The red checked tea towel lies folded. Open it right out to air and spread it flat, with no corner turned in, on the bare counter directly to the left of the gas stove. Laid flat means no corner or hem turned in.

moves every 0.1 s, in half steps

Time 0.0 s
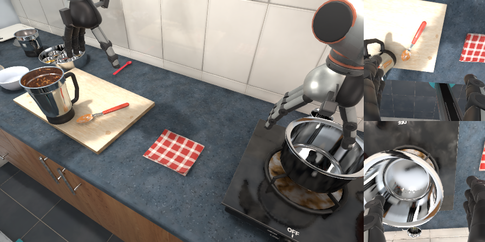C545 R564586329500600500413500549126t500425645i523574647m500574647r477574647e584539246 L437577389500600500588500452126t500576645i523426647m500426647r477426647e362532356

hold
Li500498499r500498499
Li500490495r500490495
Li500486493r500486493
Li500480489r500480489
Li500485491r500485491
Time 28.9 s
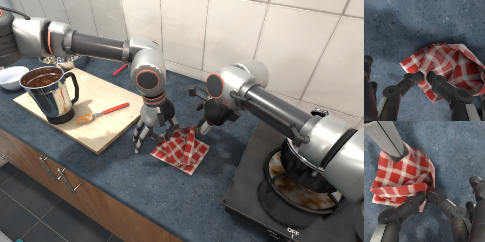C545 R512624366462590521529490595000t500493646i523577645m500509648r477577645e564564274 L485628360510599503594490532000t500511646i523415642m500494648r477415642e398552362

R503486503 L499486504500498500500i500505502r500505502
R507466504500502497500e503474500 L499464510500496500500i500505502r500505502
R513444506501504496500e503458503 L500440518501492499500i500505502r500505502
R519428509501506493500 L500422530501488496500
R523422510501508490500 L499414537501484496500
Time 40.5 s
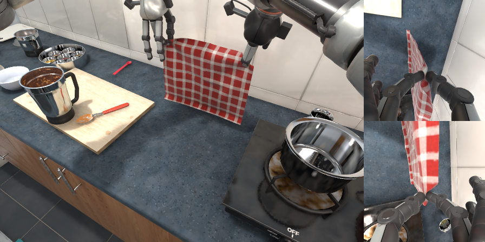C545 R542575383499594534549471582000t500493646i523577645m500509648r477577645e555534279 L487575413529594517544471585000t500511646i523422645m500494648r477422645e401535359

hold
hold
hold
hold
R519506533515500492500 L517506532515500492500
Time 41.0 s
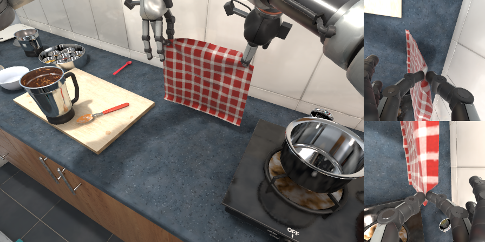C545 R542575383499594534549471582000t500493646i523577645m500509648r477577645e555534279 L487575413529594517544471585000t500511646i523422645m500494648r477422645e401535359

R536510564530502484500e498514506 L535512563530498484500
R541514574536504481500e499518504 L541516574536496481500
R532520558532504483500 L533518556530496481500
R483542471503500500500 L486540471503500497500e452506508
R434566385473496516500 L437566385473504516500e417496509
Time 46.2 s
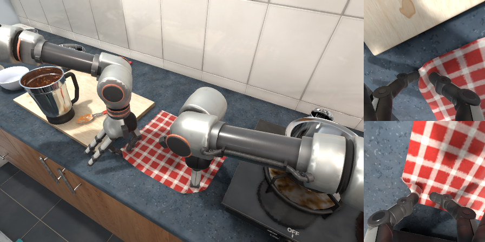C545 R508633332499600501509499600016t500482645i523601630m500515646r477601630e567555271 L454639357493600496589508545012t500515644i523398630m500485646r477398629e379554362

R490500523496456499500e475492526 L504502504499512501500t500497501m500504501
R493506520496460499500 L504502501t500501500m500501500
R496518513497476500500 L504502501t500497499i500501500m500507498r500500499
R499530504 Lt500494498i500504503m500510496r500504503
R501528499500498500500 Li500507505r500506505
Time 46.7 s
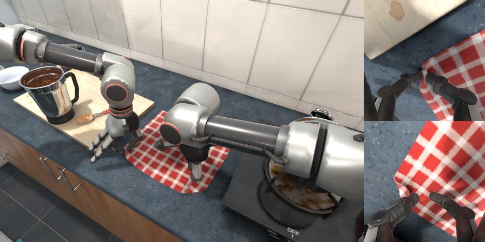C545 R506636336500600497481503598016t500483645i523602629m500516647r477602629e562557276 L455639358492600496591509540001t500511643i523403634m500492645r477402634e381554362

R501520499 Li500506504r500506504
Li500503502r500504503
Li500501500r500503502
hold
R500502500 Lt500498500i500498498m500502500r500499499
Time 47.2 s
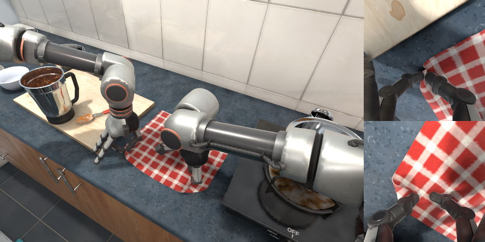C545 R506639336500600498480502598016t500483645i523602629m500516647r477602629e562558276 L455639358492600496591509540000t500510644i523412641m500492645r477412641e381554362

Rt500497500m500503499 Lt500499500i500495497m500501500r500496497
R500502497t500492500m500510499 L501498501i500494496r500493495
R500502494t500486500m500518499 L503492503t500498500i500494495m500502499
R502500494t500483500m500524499 L503488503i500495496r500493495
R502500494t500481500m500528499 L504486501t500499500i500496497m500501500r500494496
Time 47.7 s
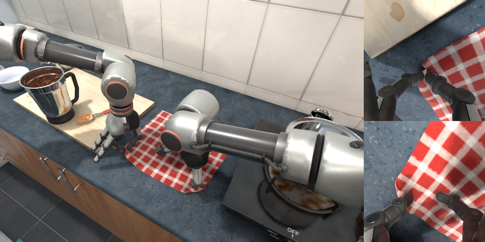C545 R506639335500600497480503598042t500471645i523602629m500530645r477602629e563558275 L455637358492600496591509540000t500510644i523409638m500492645r477408638e381554362

R501500496m500524498 L504486501i500494496r500495496
R500500494m500517499 L503486503i500494495m500501500r500496496
R501500493m500503501 L503488503i500495496m500500501r500497497
R502500494t500501500m500496502 L501490501r500499499
R501500496t500506500i500498502m500487502r500498502 L503494500i500499499r500498499
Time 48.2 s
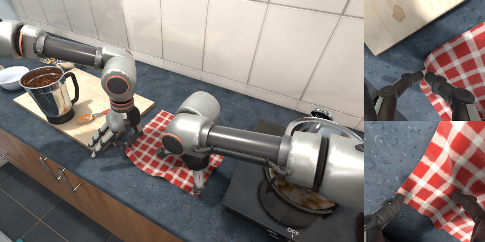C545 R507639333500600498481502598075t500458645i523602629m500551645r477602629e564558274 L456634358492600496591509540001t500510644i523402633m500491647r477403634e381552362

R500500494t500509500i500494505m500484501r500494505 Li500498498r500498499
R501502493t500507499 L500500500
R502502494t500507499i500494505m500491500r500494505 Li500498499r500498498
R502502494t500506500i500494505m500494500r500494505
R501502493i500493505m500497500r500493505
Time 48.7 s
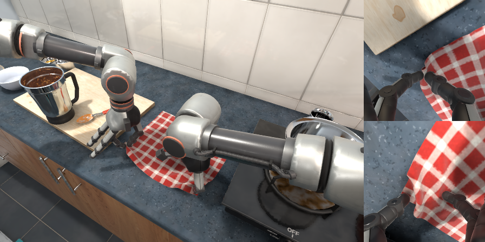C545 R507639331500600498480502598050t500468644i523595635m500536646r477595635e565558273 L456633358492600496591509540001t500510644i523400631m500491647r477401633e381552362

R501502493i500499501r500499501 Li500499499
R501500493t500502500i500503498m500499500r500503498
R501500493
R502502494i500504496r500504496 Lr500496497
Ri500504497r500504497
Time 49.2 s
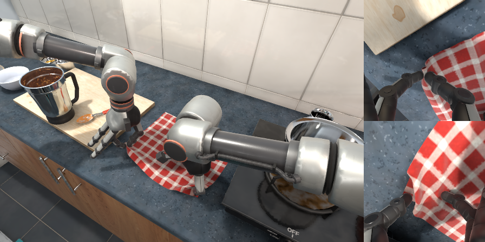C545 R507639330500600498480502598046t500471644i523596635m500535646r477596635e566558272 L456633358492600496591509540001t500510644i523401632m500491647r477402633e381552362

Ri500504496r500504496
Ri500505496r500505496
hold
Ri500504496r500504496
Rm500500501
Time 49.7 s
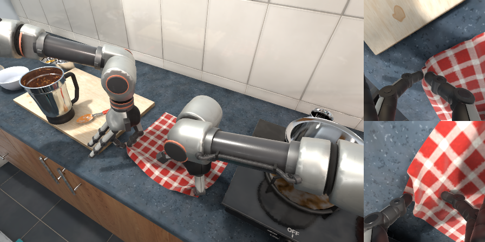C545 R508639330500600498480502598046t500471644i523599632m500534646r477599632e566558272 L456633358492600496591509540001t500510644i523401632m500491647r477399630e381552362

R500500497t500495501i500503497m500503501r500503497
R501500496500496500500t500486501i500502498m500509501r500502498
R502502494t500481500i500505495m500512500r500505495
R504502496500496500500t500484500m500512500
R504502496500496500500m500510500
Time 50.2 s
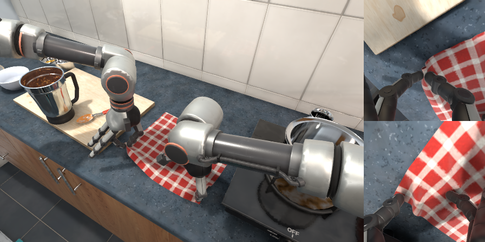C545 R508639328500600498478502597071t500456645i523597634m500544647r477597634e567558272 L456633358492600496591509540001t500510644i523401632m500491647r477399630e381552362

R504502496500496500500m500507500
R504502496500494500500m500505500
R504502496
R502500494499496499500
R502500494499494499500m500501500
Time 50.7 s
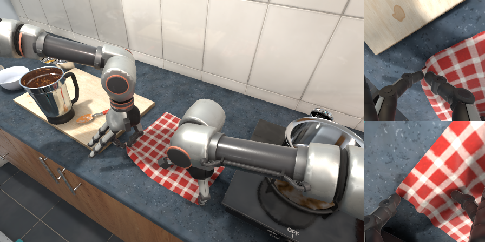C545 R509639327500600498474502596082t500451645i523598633m500551647r477598633e568558270 L456633358492600496591509540001t500510644i523401632m500491647r477399630e381552362

R504502496500494500500t500503500m500496500
R504502496t500507500i500503498m500489500r500503498
Rt500499500i500505496m500499500r500505496e500494500
R501500499t500503500i500503497m500493501r500503497
Rt500496499i500503497m500501500r500503497
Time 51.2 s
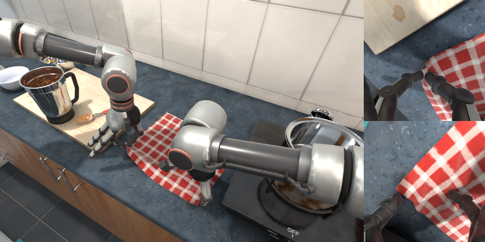C545 R509639326500600499471501596075t500454645i523601631m500547647r477601631e569557270 L456633358492600496591509540001t500510644i523401632m500491647r477399630e381551362

Rt500497500m500501500
Ri500503497m500502500r500503497
Rt500498500m500502500 L501498501500498500500
L509500505503492497500
Ri500503498r500503498 L516502509502484494500
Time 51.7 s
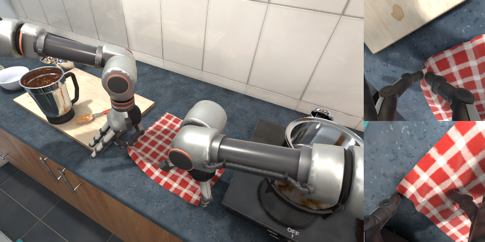C545 R509639326500600499471502596079t500451645i523599632m500548647r477599632e569557270 L457633359493600497589507544001t500510644i523401632m500491647r477399630e382552362

L520506510502480494500
Ri500503497r500503497 L520508510501480496500
L519510509503482497500
L517512507501486499500
L512508505501492499500
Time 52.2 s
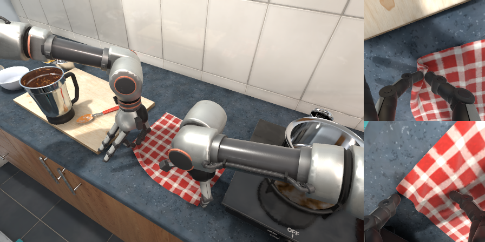C545 R509639326500600498471502596079t500451645i523602629m500548647r477602629e569557270 L463636361497600497581504558001t500510644i523401632m500491647r477399630e385553362

hold
hold
hold
L501506501496498504500
L503512503494498510500
L504514504494498510500
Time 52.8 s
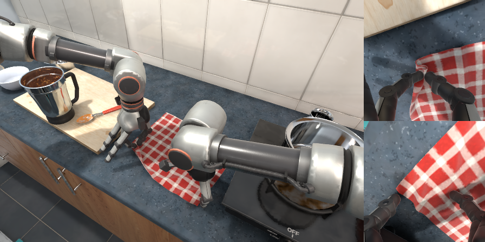C545 R509639326501600498471502596080t500451645i523602629m500548647r477602629e569557270 L463637362494600495580508559001t500510644i523401632m500491647r477399630e388555362

Rm500499500 L503510503493498507500
L501506501496500504500
L501504501497500503500
hold
L500502500t500500501
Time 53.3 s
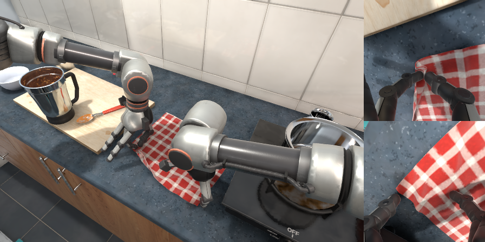C545 R509639326500600498471502596079t500451645i523602629m500548647r477602629e569557270 L463639362489599492579514559000t500509644i523401632m500491647r477399630e391556362

hold
hold
L497502497503500497500t500503501i500497497m500498500
L496504496507500493500t500514501m500487500
L493504496507498493500t500524501i500496496m500476500r500499499
L493502496504500496500t500527501i500497498m500475500
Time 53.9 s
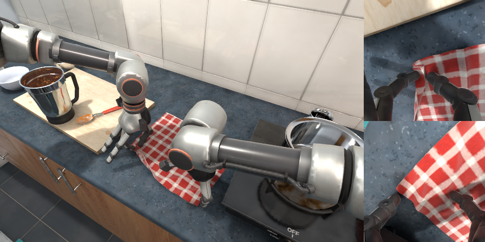C545 R509639326500600499471502596079t500451645i523602629m500548647r477602629e569557270 L463638362493600495579508560018t500516645i523401632m500480647r477398630e388555362

L494504498503500497500t500527500
L496506499503500497500t500523499i500497497
L494506498t500518498
L496504496500500497500t500513499e492496500
L496504496500498497500t500508499e494496500
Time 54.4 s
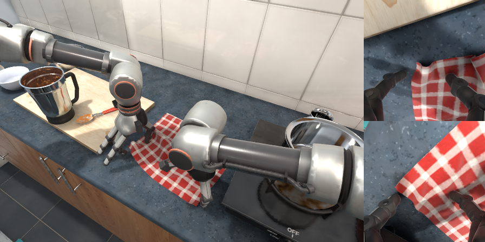C545 R509639326500600499471502596079t500451645i523602629m500547646r477602629e569557270 L461639361497600497580504560064t500545644i523398629m500463647r477398629e385555362

L496502496501498499500t500503500
L494502498t500500501
R500502500500498500500 L494500498501500499500t500497501
L496500496t500495501
L496502496t500494501
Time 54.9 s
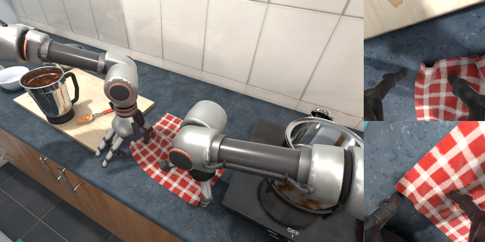C545 R509639326500600499470501596079t500451645i523602629m500547646r477602629e569557270 L460639360498600499579502561065t500546644i523397629m500463647r477398629e383554362

L496502496500500500500t500493501
Rm500501500 L496502496t500493501
L494502498t500493500
L494502498
L496502496t500496500
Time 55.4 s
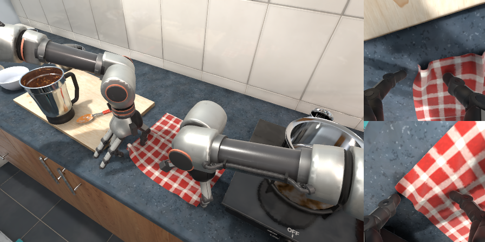C545 R509639326500600499470501596079t500451645i523602629m500548646r477602629e569557270 L459639359499600499579501561058t500539645i523397629m500463647r477398629e381554362

L496502496500498500500t500497500
L494502498
L494502498
Lt500499500
hold
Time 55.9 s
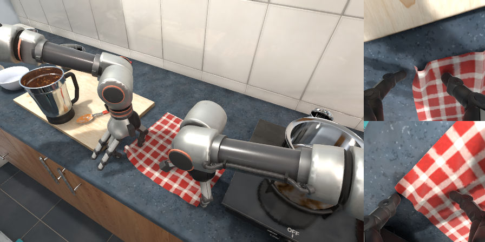C545 R509639326500600499470501595079t500451645i523602629m500548647r477602629e569557270 L458639358499600499579501562056t500537645i523397629m500463647r477398629e380554362

Rm500500501 Lt500501500
hold
L500500500
L500490500t500501500
L501482501t500501500
L501486501
Rm500501500 Lt500501500
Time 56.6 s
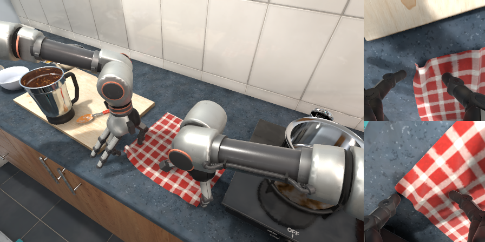C545 R509639326500600499470501595079t500451645i523602629m500547647r477602629e569557270 L458636358499600499579501562057t500538645i523397629m500463647r477398629e380553362

hold
hold
Rm500501499 L500490506500496500500t500494500m500506500
L501482511499490501500t500489500m500511500
L501486514499488501500t500488500m500512500
L502496513499490501500t500488500m500513500
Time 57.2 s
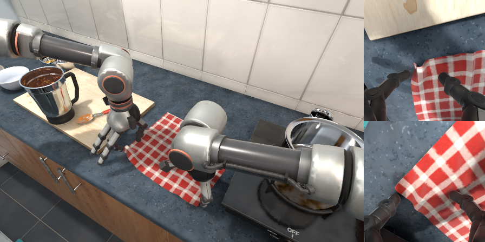C545 R509639326500600499470501595079t500451645i523602629m500548646r477602629e569557270 L458634360498600498575502566040t500530645i523397629m500472647r477398629e379552362

L501502511500492500500t500498499m500504499
L500502506500494500500t500490497i500503503m500515495r500503503
L500502503t500496500i500500501m500504500r500500499
Rm500500501 L500504503
R500500500 L500508500t500500501i500499499m500497502r500499499
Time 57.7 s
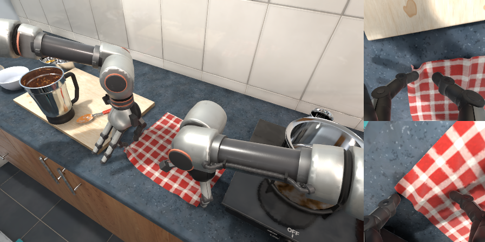C545 R509639326500600499470501595079t500451645i523602629m500548646r477602629e569557270 L458634362498600498572503569021t500521644i523398630m500483646r477400631e380552362

L500512500t500492498i500501501m500512496r500499499
L500516500t500499500i500499499m500499500r500497497
L500516500t500496499i500499499m500506498r500498498
L500514500t500502501i500498498m500494502r500496496
L499512499r500497498
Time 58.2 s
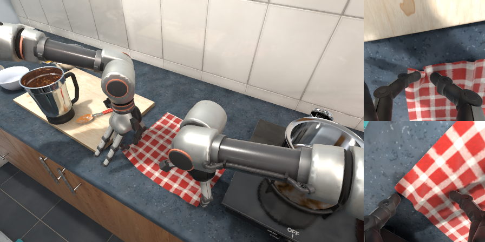C545 R509639326500600499470501595079t500451645i523602629m500548647r477602629e569557270 L458638362498600498572503569014t500518644i523399631m500487645r477401633e380554362

L499508499
L499504499r500496496
Lr500498498
hold
Lt500501501
hold
Lt500504501m500496500
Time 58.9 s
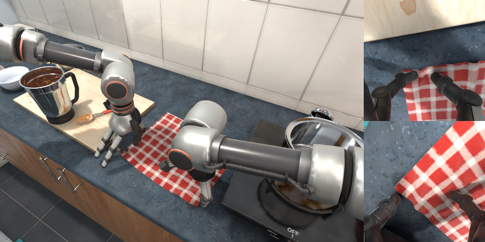C545 R509639326500600499470501596079t500451645i523602629m500548647r477602629e569557270 L458639361498600498572502569020t500520645i523399631m500482646r477398629e380554362

Rm500499500 L499502499499498501500t500510501m500492500
L498502496499496501500t500511500
L498504496t500511500
L497504497t500509500
Rm500500499 L494502498500500500500
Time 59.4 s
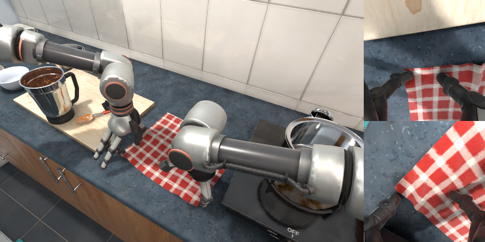C545 R509639326500600499470501596079t500451645i523602629m500548647r477602629e569557270 L457639360498600498571503571038t500530644i523399631m500474646r477398629e380554362

L494502498
Lt500498500i500499499m500504499
Lt500491499i500501501m500512497r500504503
R500494500m500500501 L500496500t500485497i500504503m500520494r500506505
R500486500 L500490500500500500500t500484496i500506505m500520493r500506505
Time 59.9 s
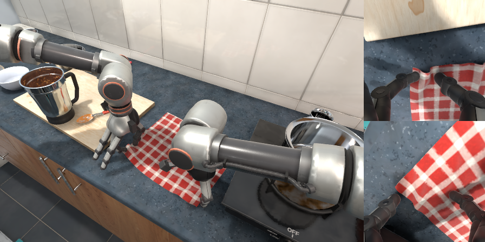C545 R509638326500600499470502595079t500451645i523602629m500548646r477602629e569557270 L457638360498600498571503571016t500523643i523402634m500489642r477402633e379554362

R497476500 L499478499t500490498i500507505m500510497r500506505
R494468500 L498468496t500507502i500494495m500482505r500495496
R492464500 L497460495i500493494r500493494e499474499
R493464502 L495462493i500492494
R496476499 L497478495
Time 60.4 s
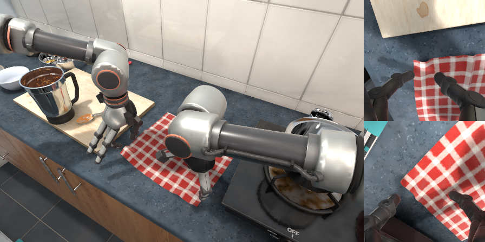C545 R508629326500600499470501595079t500451645i523602629m500548647r477602629e569552270 L456629359498600498571502571032t500526644i523398630m500476646r477398630e377549362

hold
R500500503
L501500501i500499499
R500498500t500496500m500503500 L500496500t500504500m500497500
R497482495t500493500m500507500 L497480497t500510500m500491500
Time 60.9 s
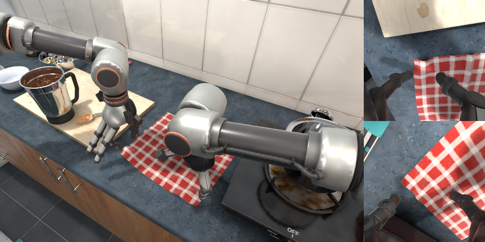C545 R508628326500600498470502595082t500449645i523602629m500549647r477602629e569551270 L456628358498600498571503571038t500528644i523399630m500473646r477397629e377549362

R494462492 L491462495t500514500m500486500
R491442489e502462494 L484442491t500518500m500483500
R488430484e501452493 L478428489t500519500m500482500
R486422480e500450492 L475424486t500517500m500484500
R485424478 L475424483m500490500
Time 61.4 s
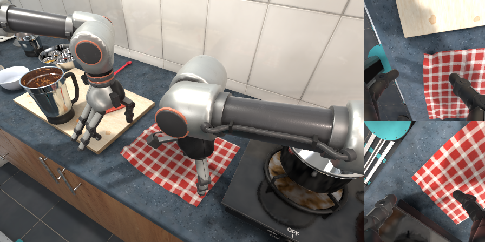C545 R505610322501600499470501596092t500444645i523602629m500554647r477602629e570541268 L451610355499600498571502571085t500552645i523399631m500449647r477397629e370541360

R482426476 L472426480
R481428473 L470430479
R483438474 L473438479e474468487
R486450477 L476448482
R489462482 L482462487
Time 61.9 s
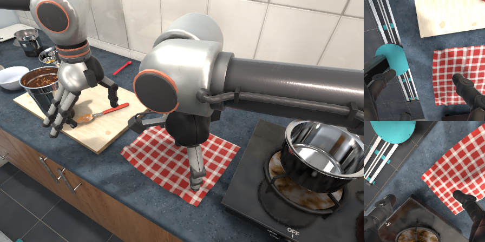C545 R500594315500600499470501595092t500444645i523602629m500554647r477602629e569531265 L443593350499600498571502571092t500556645i523399631m500446647r477397629e362533356

R491474489 L487474491
R494486495 L493488496
L499496499
hold
hold
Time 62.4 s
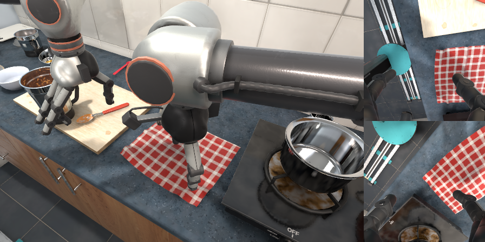C545 R499591314500600499470501595092t500444645i523602629m500554647r477602629e569528265 L442591349498600498571502571092t500556645i523399631m500446647r477397629e360532356

hold
hold
R500500500
hold
hold
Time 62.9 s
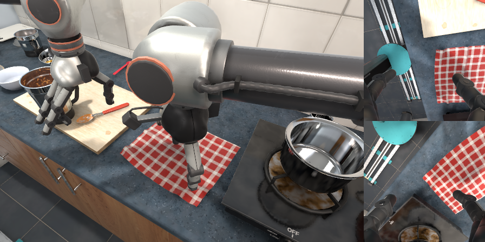C545 R499591314500600498470502595092t500444645i523602629m500554647r477602629e569529265 L442591349498600498571503571092t500556645i523399631m500446647r477397629e360532356

done
